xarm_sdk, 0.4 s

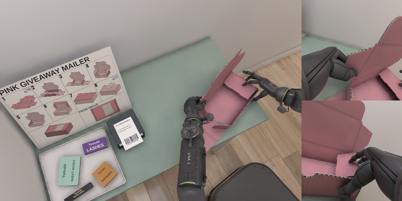R 499 -104 837, 45 39 -80, 89 -14 43, 81, tips 10 -5 104, 20 71 107, 3 122 92, -6 84 98, -24 87 86. L 566 114 895, 3 -87 -50, -100 -6 5, 0, tips 13 -33 104, 18 -42 105, 3 -43 105, -10 -42 103, -23 -41 92. Base. Camera 372 501 1738, 34 -24 -91, -58 -81 0
right.set_servo_cartesian([499.0, -103.9, 837.2, 152.0, -24.2, 93.4])
right.set_gripper_position(850)
right.move_thumb(9.9, -4.9, 103.7)
right.move_index(19.7, 70.7, 107.1)
right.move_middle(3.4, 122.1, 91.8)
right.move_ring(-5.6, 84.2, 98.0)
right.move_little(-23.6, 87.0, 86.2)
left.set_servo_cartesian([566.2, 114.0, 894.6, 174.7, -59.9, -82.1])
left.set_gripper_position(0)
left.move_thumb(13.4, -33.1, 104.4)
left.move_index(17.8, -42.3, 105.4)
left.move_middle(2.9, -43.4, 105.1)
left.move_ring(-10.4, -41.5, 102.5)
left.move_little(-23.0, -40.8, 91.9)
base.move(0.0, 0.0, 0.0)

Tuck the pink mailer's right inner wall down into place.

right.set_servo_cartesian([499.7, -103.7, 836.0, 152.1, -24.2, 93.5])
right.set_gripper_position(660)
right.move_thumb(12.4, 0.3, 104.6)
right.move_index(18.1, 46.7, 104.1)
right.move_middle(3.4, 121.7, 92.3)
right.move_ring(-5.3, 83.3, 98.2)
right.move_little(-23.7, 88.2, 86.0)
left.set_servo_cartesian([565.6, 112.5, 889.7, 174.2, -59.7, -81.7])
left.move_thumb(15.3, -68.1, 83.4)
left.move_index(14.8, -15.6, 88.6)
left.move_middle(3.8, -40.2, 103.8)
left.move_ring(-9.5, -36.6, 100.3)
left.move_little(-22.9, -40.4, 91.9)
